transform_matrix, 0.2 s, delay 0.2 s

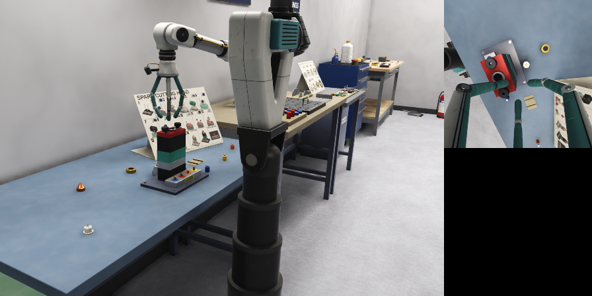R 475 -225 236, 0 0 -100, 64 -77 0, 46, tips 0 -29 200, 25 15 199, -25 15 200. Base. Camera -382 926 548, 46 -84 -29, -87 -49 3
matrix: 0.770 0.637 -0.004 0.475 0.637 -0.770 0.001 -0.225 -0.003 -0.003 -1.000 0.236; gripper: 0.046; thumb: 0.000 -0.029 0.200; index: 0.025 0.015 0.199; middle: -0.025 0.015 0.200
base: 0.000 0.000 0.000

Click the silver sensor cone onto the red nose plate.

matrix: 0.829 0.560 -0.001 0.528 0.560 -0.829 -0.005 -0.214 -0.003 0.003 -1.000 0.151; index: 0.026 0.015 0.200
